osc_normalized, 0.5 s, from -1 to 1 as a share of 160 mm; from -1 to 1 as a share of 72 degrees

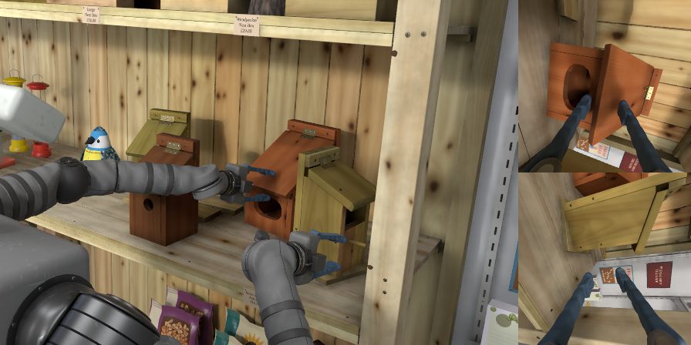R 698 -230 1111, 97 -9 -22, 22 -2 97, 45. L 943 108 1137, 97 -11 -23, 23 -2 97, 55. Camera -342 -690 1599, 81 52 -27, 55 -83 5

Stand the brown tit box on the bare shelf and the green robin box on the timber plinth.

[0.002, 0.003, 0.000, 0.000, 0.000, 0.000, 0.27, 0.045, -0.003, 0.005, -0.002, -0.010, -0.008, 0.12]
